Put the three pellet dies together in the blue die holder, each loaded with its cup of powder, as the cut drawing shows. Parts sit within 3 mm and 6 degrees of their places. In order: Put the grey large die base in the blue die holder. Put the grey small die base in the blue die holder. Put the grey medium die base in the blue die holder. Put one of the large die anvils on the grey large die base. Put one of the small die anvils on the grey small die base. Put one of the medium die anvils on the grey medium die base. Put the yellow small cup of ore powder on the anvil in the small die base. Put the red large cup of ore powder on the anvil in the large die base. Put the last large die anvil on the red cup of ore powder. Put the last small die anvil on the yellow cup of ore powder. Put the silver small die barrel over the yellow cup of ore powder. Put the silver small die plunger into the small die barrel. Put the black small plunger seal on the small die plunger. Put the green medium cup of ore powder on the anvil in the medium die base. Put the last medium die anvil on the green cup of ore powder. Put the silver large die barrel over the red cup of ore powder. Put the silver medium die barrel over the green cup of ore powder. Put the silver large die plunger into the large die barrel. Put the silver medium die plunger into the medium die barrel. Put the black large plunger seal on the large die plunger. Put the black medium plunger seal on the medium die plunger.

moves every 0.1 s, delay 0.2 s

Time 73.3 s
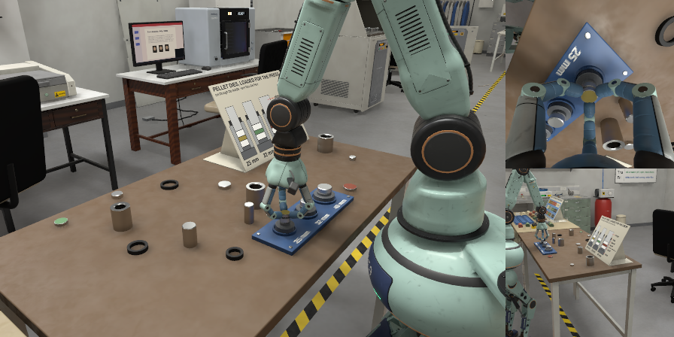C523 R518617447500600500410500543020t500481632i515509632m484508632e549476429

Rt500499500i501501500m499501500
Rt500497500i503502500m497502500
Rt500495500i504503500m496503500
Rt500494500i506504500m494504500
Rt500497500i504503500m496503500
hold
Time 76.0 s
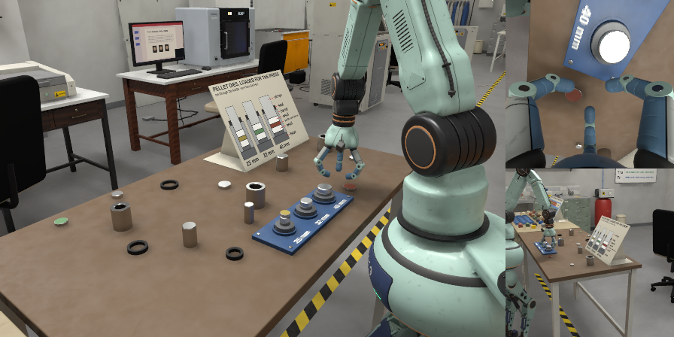C523 R562615501499600499429500570050t500467634i529516634m471517634e565478457

R515515510
R508508505501501499500
hold
R500500499500500500500
hold
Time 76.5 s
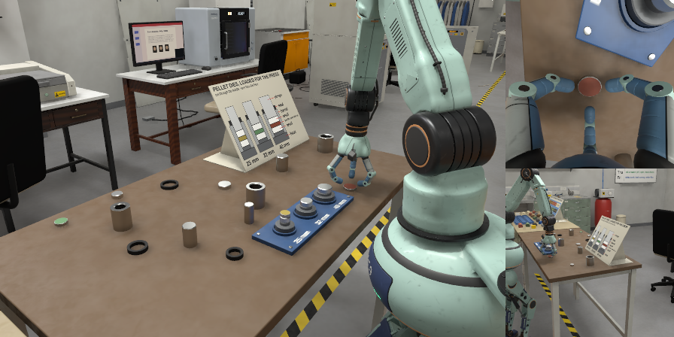C523 R572624509500600500433500574050t500467634i529516634m471517634e569484469

hold
R499505500
R498510500500501500500
R498511500
R500511500
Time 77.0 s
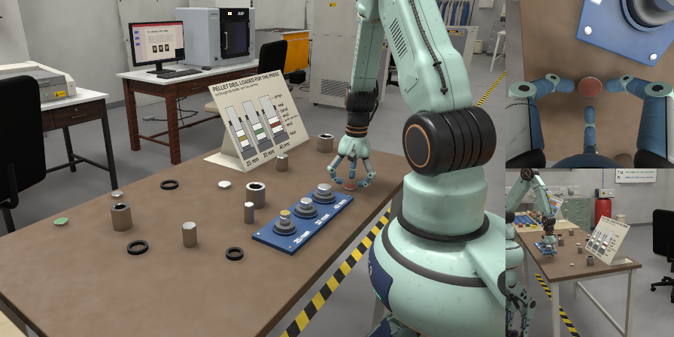C523 R572625508500600500433500574050t500467634i529516634m471517634e569485469

R500508500
R500505500
hold
hold
Rt500501499i498499499m502499499
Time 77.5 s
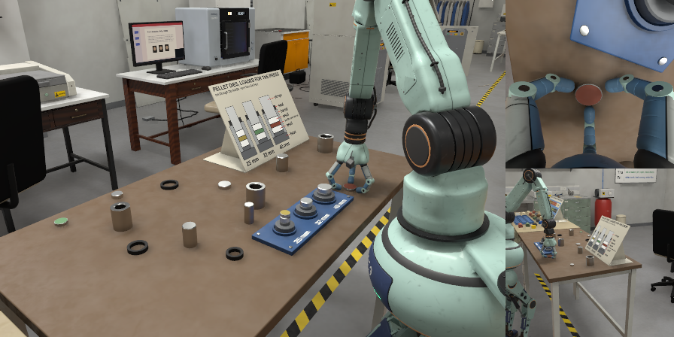C523 R572629508500600500434500575050t500467634i528516633m471516633e568488473

Rt500504499i495497498m505497498
Ri495497498m506497498
Rt500503499i496497498
Rt500502499i497498499m503499499
Rm502499499
Rt500504499i496498499m504498499
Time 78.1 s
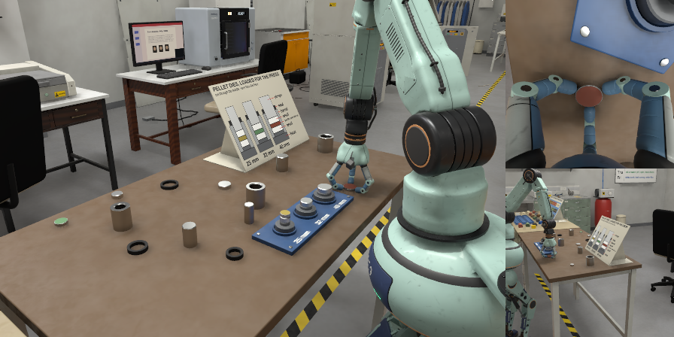C523 R572630508500600500434500575040t500471632i524514631m476514631e568488473

Rt500504500
hold
R500498500
R500494500m503498499
R498489499
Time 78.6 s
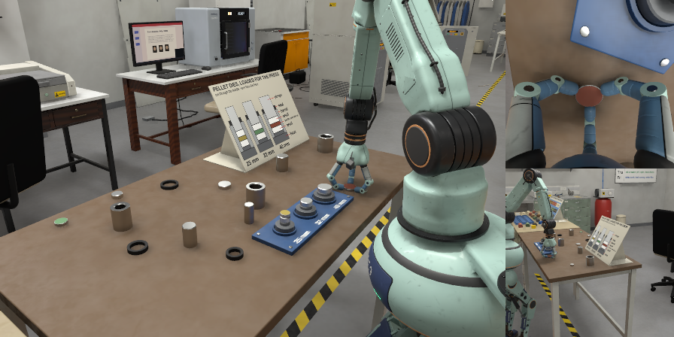C523 R572630508500600500434500575036t500473632i522513631m478513631e568488473

R494484496
R487479490
R480476485
R476475480
R474476479
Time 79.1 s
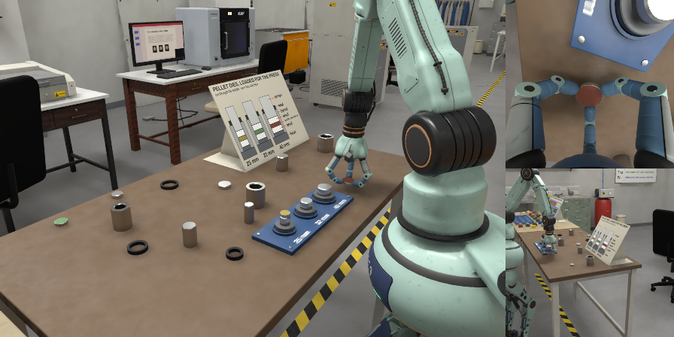C523 R569623506500600500434500575036t500473632i522513631m478513632e567483466

R473482478
R474492480499499500500
R478500482
R483504487
R489504492
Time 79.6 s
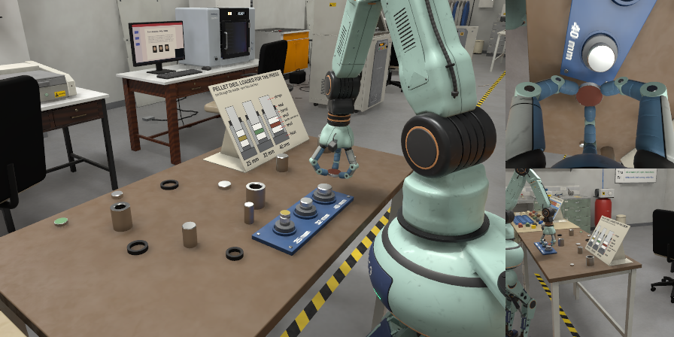C523 R555612495501600500433500575036t500473632i522513631m478513632e563476450

hold
hold
hold
R498502493
R496505487
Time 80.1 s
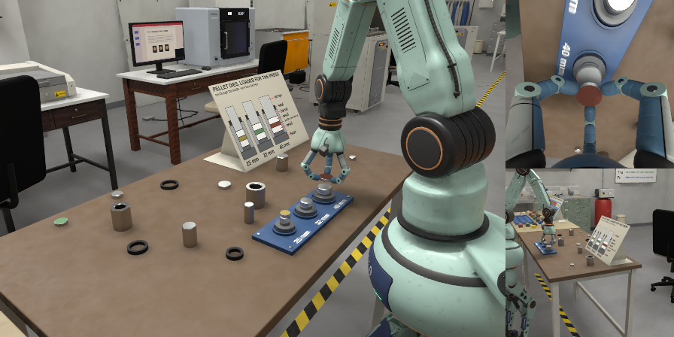C523 R550614491500600500433500574036t500473632i522513631m478513632e561476449

R497506490
R499506495
R500505499
R500503500
R500502500
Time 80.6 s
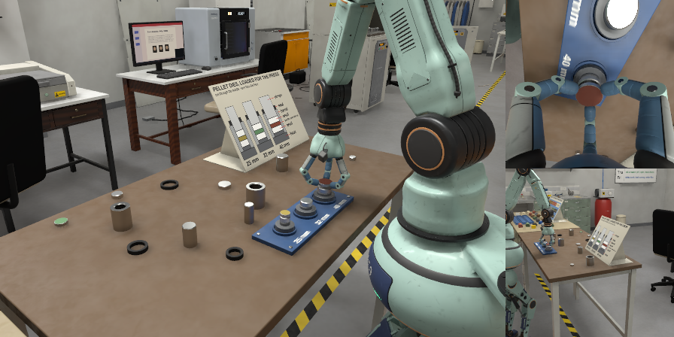C523 R548616487500600500433500574036t500473632i522513631m478513632e559477449

R500502499
hold
Ri498499500m502499499
Rt500501500i499499500m501500500
Rt500499500i501500500m499500500
Rt500496500i503501500m497501500
Rt500494500i504503501m495502500
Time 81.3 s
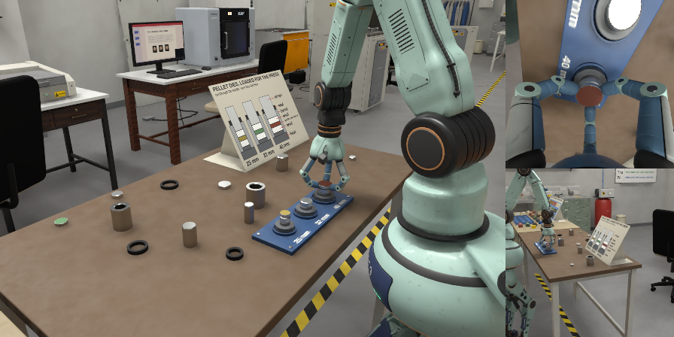C523 R548617487500600500433500574036t500474632i522513631m478514632e559477450

Rt500494502i505503503m495503502
Rt500497502i504502502
Rt500499501
hold
Rm499500500
hold
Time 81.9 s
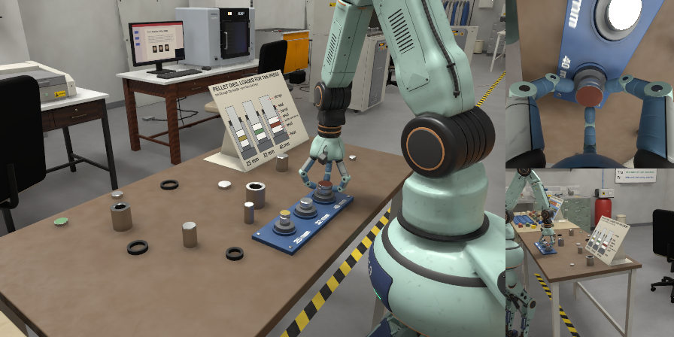C523 R548617487500600500433500574049t500467634i528516634m472516634e559477450

hold
R500492500
R498484501
R487482505
R474485509
R461491514500500500500
R454497517
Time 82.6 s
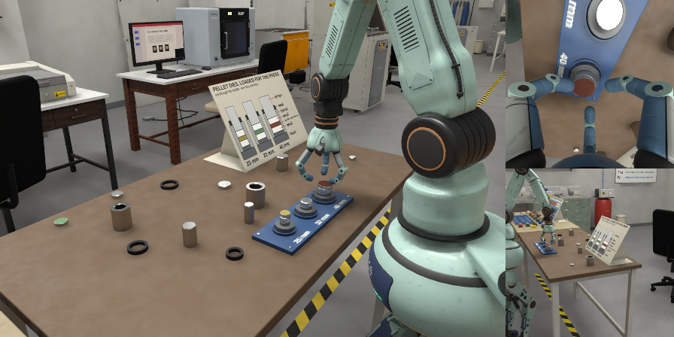C523 R545611488500600500433500575050t500467634i528516634m471516634e560475446

R451500518
R450501518
R450501517
R450501517
R450500518
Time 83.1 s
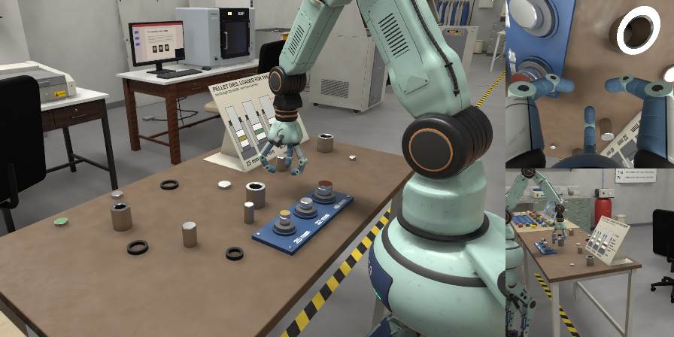C523 R519610498501600500433501575050t500467634i528516634m471516634e551480450

R451502518
R453509517
R456516516
R462521514
R469524511
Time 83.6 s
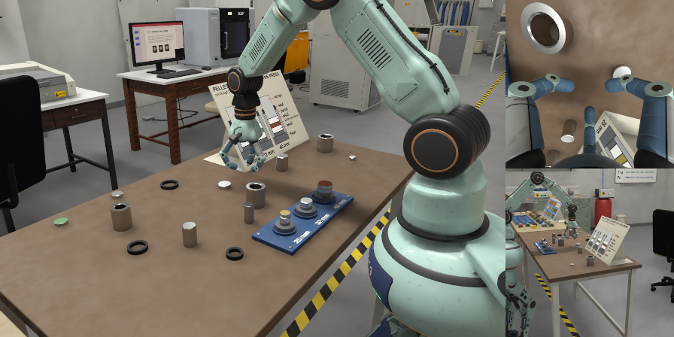C523 R492612507501600500433501575050t500467634i528516634m471516634e537492457

R477522509
R484517506
R492509503
hold
hold
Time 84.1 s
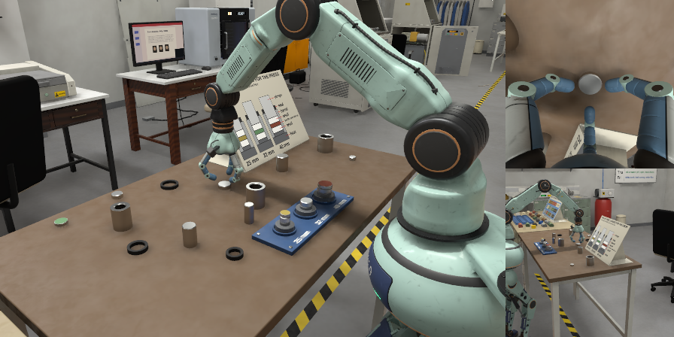C523 R478623512501600500433501575050t500467634i528516634m471516634e527507464

hold
hold
R500505499
R500511497
R500513498
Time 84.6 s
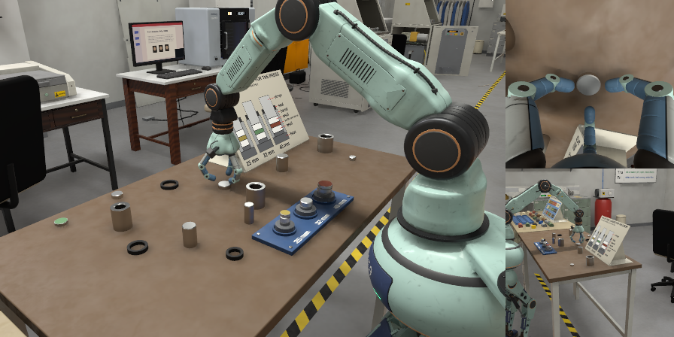C523 R478623512500600500433500575050t500467634i528516634m471516634e526507464

R500511499
R500508500
R500505500
hold
hold
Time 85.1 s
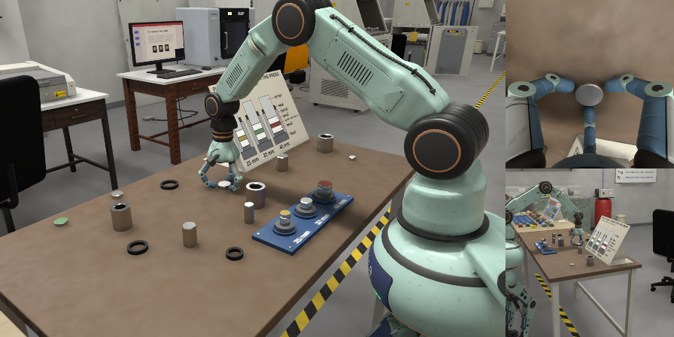C523 R478629512500600500433500575050t500467634i528516634m471516634e525510465

Rt500501499m501500500
Rt500503499i497498499m504498499
Rt500505498i493497497m507496497
Rt500506498i491495496m509495496
Rt500506497i491495495m508495495
Rt500497501i501501501m499501501
R500500500t500498501i499499500m501500500
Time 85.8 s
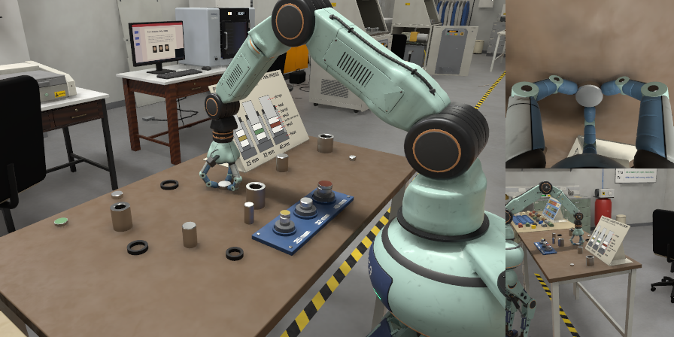C523 R478629512500600500433500575037t500472632i522513631m478513631e525510465

Rt500501500i495497499m505498499
Rt500505498i492495496m508495496
Rm507496497
Rt500507497i491495496m509495496
Rm509495497
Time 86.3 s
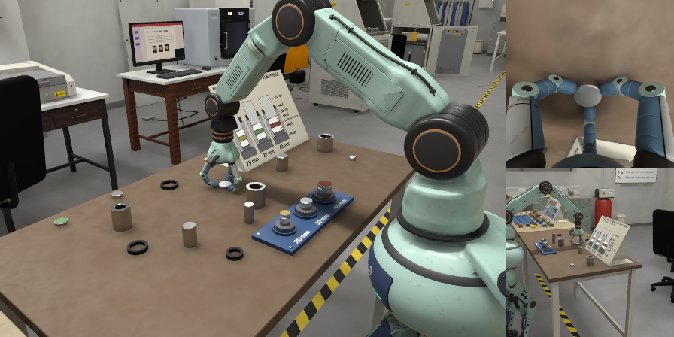C523 R478629512500600500433500575035t500471632i521512631m479512631e525510465

hold
R500499500
R500495500
R501489500
R508482498
R516476496
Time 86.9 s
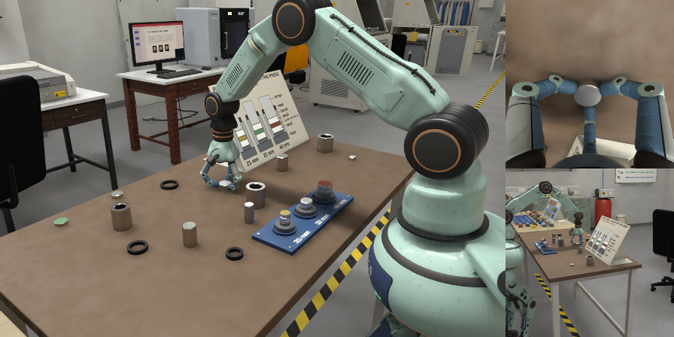C523 R478628512500600500433500575034t500471632i521511631m480512632e525510465

R527471492
R535469490500500500500
R542473488
R547479487
R550489486
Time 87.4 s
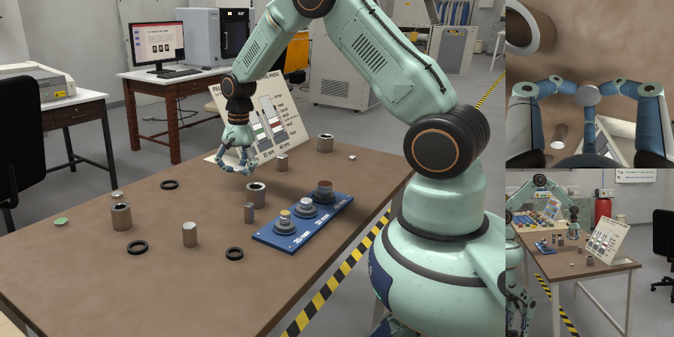C523 R489615509499600501433499575034t500471632i521511631m480512632e534496459

R552496485m509494494
R553499485
R553500485
R553500485
R552499485
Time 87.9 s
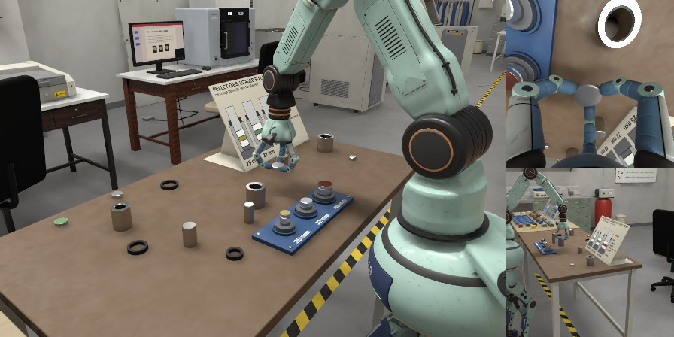C523 R517609501499600500433499575034t500471632i521511631m480511632e549482452

R548500487
R541501488
R532503491
R523504494
R512503497
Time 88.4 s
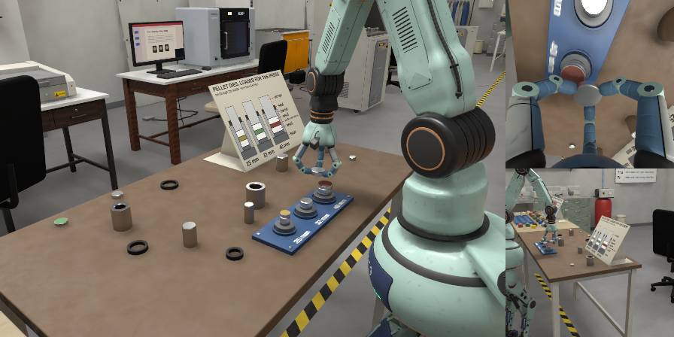C523 R545610492499600500433499575034t500471632i521511631m480511632e560476447

hold
R500500500
hold
R500500499
R497502493
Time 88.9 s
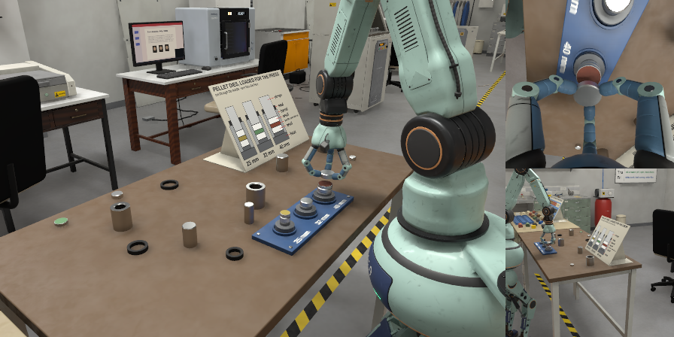C523 R550611491500600500433500575034t500471632i521511631m480511632e562475447

R494504488
R496505490
R498505496
R499504499
R500503500
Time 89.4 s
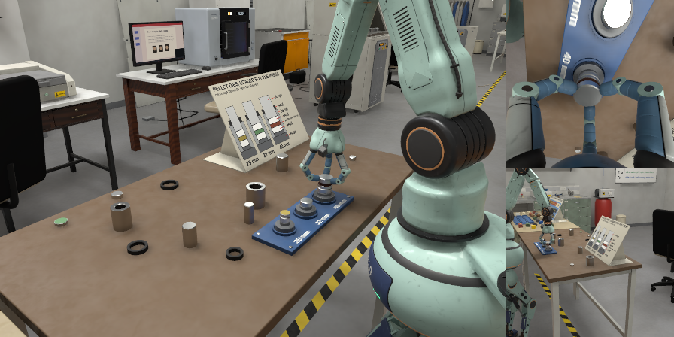C523 R548613487500600500433500575034t500471632i521511631m480511632e561475446

R501502499
R500501499
R500501500
Rt500505499i494496498m507496496
Rt500502499i498499499m503498499
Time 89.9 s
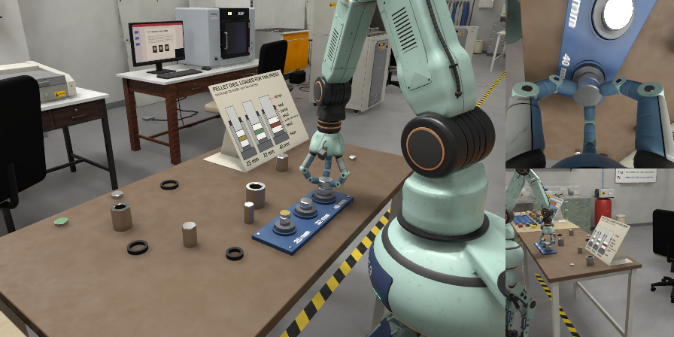C523 R548614487500600500433500575034t500471632i521511631m480511632e560476447

Rt500499500i501501500m499500500
Rt500497499i502502499m497502500
Rt500495501i504503500m496502500
Rt500494503i507504502m492505502
Rt500498501m494504502
Rt500501500i503502502
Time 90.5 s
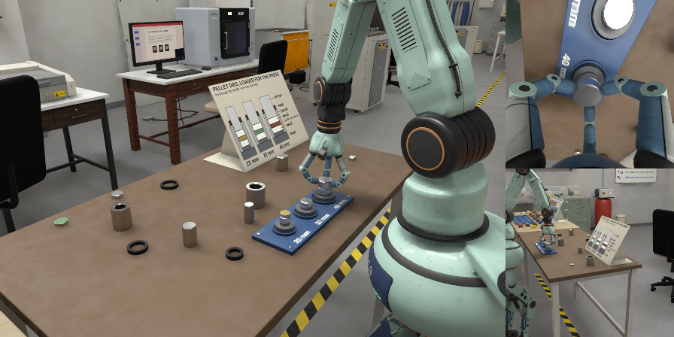C523 R548615487500600500433500575041t500468632i523513631m477513632e560476447

hold
hold
R500492500
R501483502t500506499i496498499m505497499
R506481511
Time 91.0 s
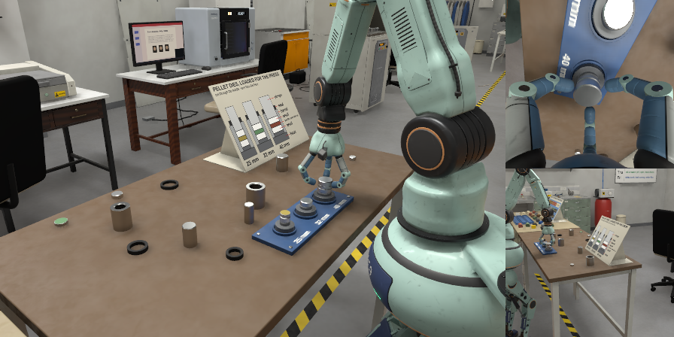C523 R548614487500600500433500575050t500467634i528516634m471517634e560476447

R512484523
R517492537i498499499
R522501545
R524506547
R524506548
